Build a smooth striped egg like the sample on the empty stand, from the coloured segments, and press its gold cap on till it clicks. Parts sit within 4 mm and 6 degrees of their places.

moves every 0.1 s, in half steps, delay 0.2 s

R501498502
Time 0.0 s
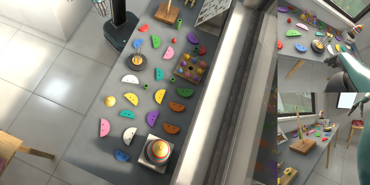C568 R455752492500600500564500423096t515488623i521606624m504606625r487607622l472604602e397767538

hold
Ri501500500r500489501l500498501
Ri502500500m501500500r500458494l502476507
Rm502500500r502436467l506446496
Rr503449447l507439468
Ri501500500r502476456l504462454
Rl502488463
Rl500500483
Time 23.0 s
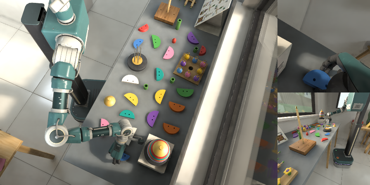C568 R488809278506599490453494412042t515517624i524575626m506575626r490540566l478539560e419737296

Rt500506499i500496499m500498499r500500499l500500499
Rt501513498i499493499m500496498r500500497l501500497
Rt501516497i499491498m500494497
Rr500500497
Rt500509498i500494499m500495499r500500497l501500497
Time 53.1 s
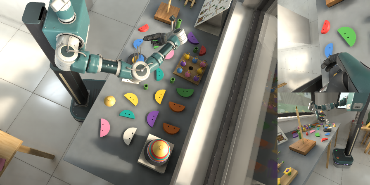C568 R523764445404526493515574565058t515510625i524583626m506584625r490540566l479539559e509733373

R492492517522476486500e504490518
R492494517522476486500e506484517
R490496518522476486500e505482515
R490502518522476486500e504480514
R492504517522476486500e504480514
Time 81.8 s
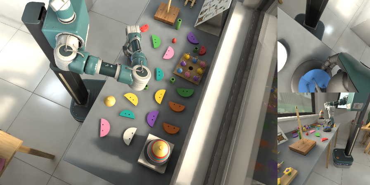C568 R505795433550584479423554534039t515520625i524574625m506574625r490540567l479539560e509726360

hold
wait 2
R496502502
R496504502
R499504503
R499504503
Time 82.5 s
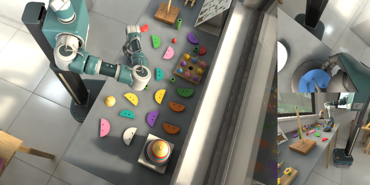C568 R505795433550584479423554534039t515520625i524574625m506574625r490540567l479539560e509726360

R498506501
R496506502
R496506502
R495506504
R495504504
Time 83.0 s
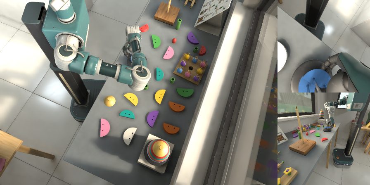C568 R505796433550584479423554534039t515520625i524574625m506574625r490540567l479539560e509727360

R493504503
R493504503
R493502503
R492502506
R490500507
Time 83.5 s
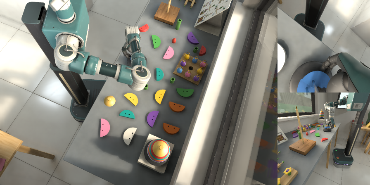C568 R504798433550584478423554534039t515520625i524574625m506574625r490540567l479539560e509727361

R489500505
R491498504
hold
hold
hold
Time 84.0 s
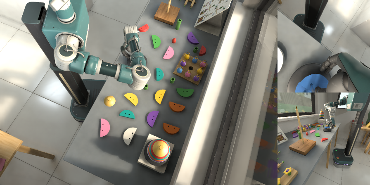C568 R502798434550584479423554534039t515520625i524574625m506574625r490540567l479539560e509728362

R500500500
R504498498
R508498498
R508496498
R507496497
R505496498
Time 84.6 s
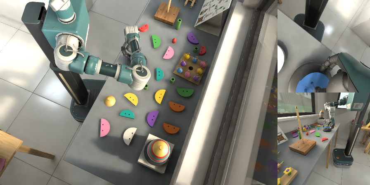C568 R503798434550584479423554534039t515520625i524574625m506574625r490540567l479539560e509728361

R504496500
R504494500
R502494499
R500494500
R498494501
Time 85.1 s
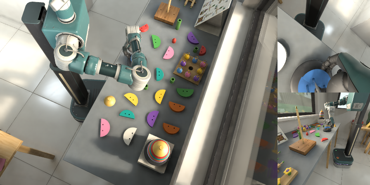C568 R505796433550584479423554534039t515520625i524574625m506574625r490540567l479539560e509727360

R499494503
R501494502
R501494502
R498494501
R498494501i500499500m500499500
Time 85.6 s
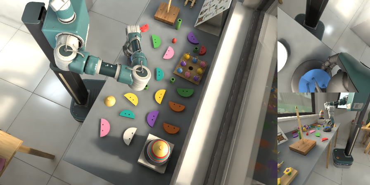C568 R505795433550584479423554534039t515520625i524574625m507574625r490540567l479539560e509726360

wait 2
Ri500498500m500498500
hold
R498500501i500497500
R498502501m499497499
R498504501
R499506503
R499506503
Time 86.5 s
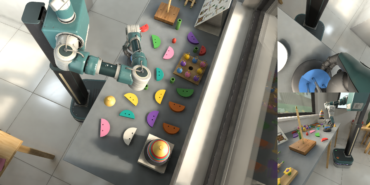C568 R505794433550584479423554534039t515520625i524574626m506574626r490540567l479539560e509726360

R498506501
R498506501m501499500
R498506501i500501500m501501500
R496506502
R495506502
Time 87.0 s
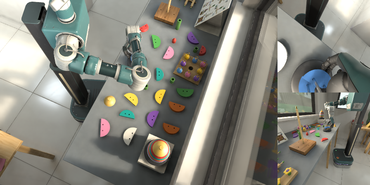C568 R505796433550584479423554534037t515520625i524572626m506572625r490540567l479539560e509726360

R495504504
R494504505
R489504505
R489502505
R490502507
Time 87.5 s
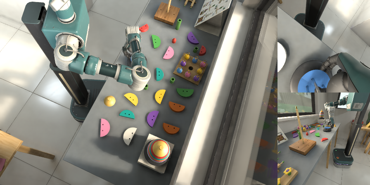C568 R504797433550584478423554534038t515520625i524573626m507573625r490540567l479539560e509728360

R490500507
R489498505
R493498503
hold
hold
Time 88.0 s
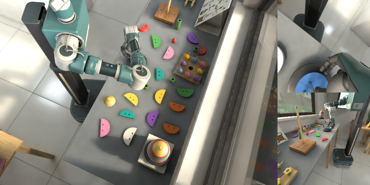C568 R502798434550584479423554534038t515520625i524573626m507573625r490540567l479539560e509728362

R489490505t500497500i500503500m500503501
R482478508t500492500i500508500m500508501
R477464513t500487500i500513500m500513500
R477452513502500504500
R485430507504500514500
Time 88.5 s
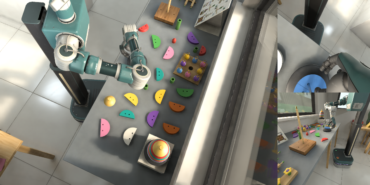C568 R500795435550584479423554534044t515518625i524576626m507577626r490540567l479539560e509727362

R496414502506500519500e505462478
R502410499509500520500e504462474
R502410499510500522500e500470476
R506412495508500523500e497474475
R516418486508500523500
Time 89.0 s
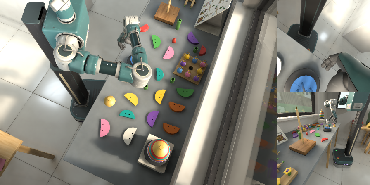C568 R497776437539590483417543536065t515507625i524587626m507587625r490540567l479539560e511719360

R531448462506500519500
R547478439504500514500
R553492428503500512500
R553496428505500511500
R552504430505500511500
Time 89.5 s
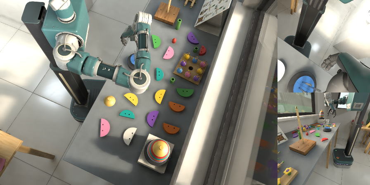C568 R503759429522597491411524538065t515507625i524587626m507587625r490540567l479539560e508716348

R553512432502500510500
R552522435502500510500
R548532436502500510500e481510467
R546540437502500510500
R547542439503500507500
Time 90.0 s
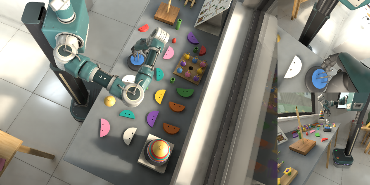C568 R517762409512599495409513539065t515507625i524587626m507587625r490540567l479539560e501719334

R546546442503500507500
R543546441502498508500
R544544442502498508500
R544544442503500507500
R545544440503500507500
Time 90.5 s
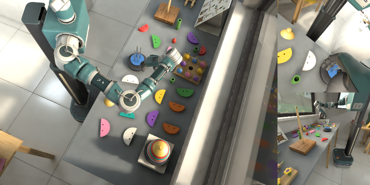C568 R530774392503600499408503539065t515507625i524587626m507587625r490540567l479539560e498723329

R544546438502500508500e509508520
R540552444502500508500e515508528
R535554451502498505500
R523556468502498504500
R511554486
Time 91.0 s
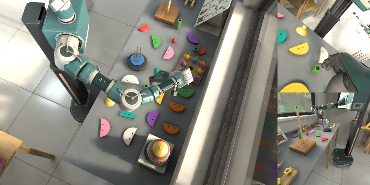C568 R542787375494600503408493539065t515507625i524587626m507587625r490540567l479539560e499727333

R504546498
R500530500
R496516502
hold
hold
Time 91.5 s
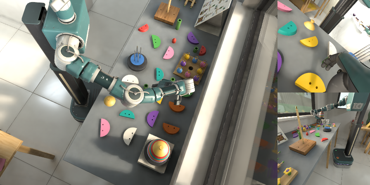C568 R546800370492600504408491538065t515507625i524587626m507587625r490540567l479539560e501733340

hold
hold
R499498503
R499502503
R499506503500502500500
R498508501
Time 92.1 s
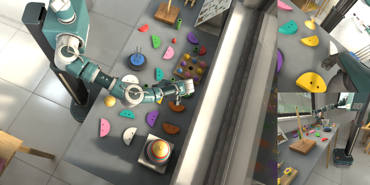C568 R546801370492600503408491538065t515507625i524587626m507587625r490540567l479539560e501733340

R498508501
R497510503
R497510503498500501500
R497508503
R497508503
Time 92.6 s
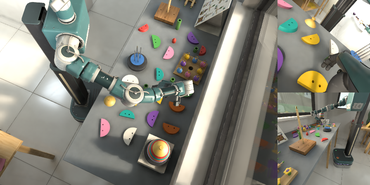C568 R546804370492600503408491539065t515507625i524587626m507587625r490540567l479539560e501734342

R498508501
R497508499
R498510501
R496510502
R497506503
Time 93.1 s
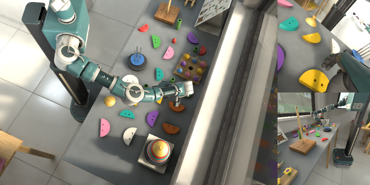C568 R546806370491600503408491539065t515507625i524587626m507587625r490540567l479539560e501735343

R496504502
R499504503
R499504503
R497502503
hold
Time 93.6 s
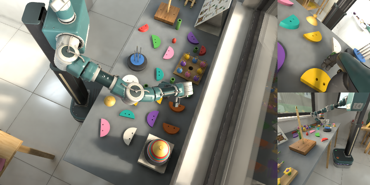C568 R546809370491600503408491539065t515507625i524587626m507587625r490540567l479539560e501736345

R497500499
R498502501
hold
hold
R496498502
